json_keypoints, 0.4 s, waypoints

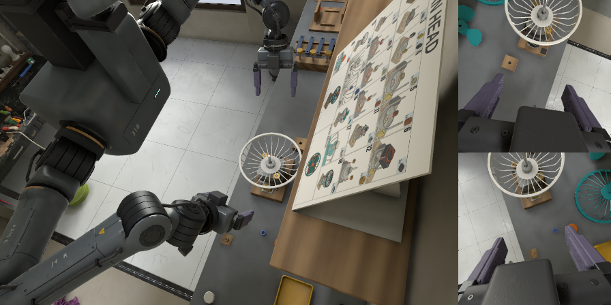R 413 -185 216, 9 50 -86, 99 -17 0, 94. L 413 190 215, 9 -49 -87, -98 -17 0, 94. Base. Camera 631 -364 907, -34 40 -85, 91 36 -20
{"right": {"points": [402.1, -244.6, 320.2, 356.3, -175.3, 216.5, 468.7, -194.8, 216.5]}, "left": {"points": [402.4, 249.4, 319.2, 356.8, 180.4, 215.4, 468.7, 200.2, 215.2]}, "base": [0.0, 0.0, 0.000]}

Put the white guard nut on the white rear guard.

{"right": {"points": [407.2, -254.6, 314.8, 377.8, -189.0, 210.2, 458.8, -206.7, 209.1]}, "left": {"points": [402.3, 249.3, 319.0, 357.0, 180.2, 215.0, 468.9, 200.0, 215.3]}}
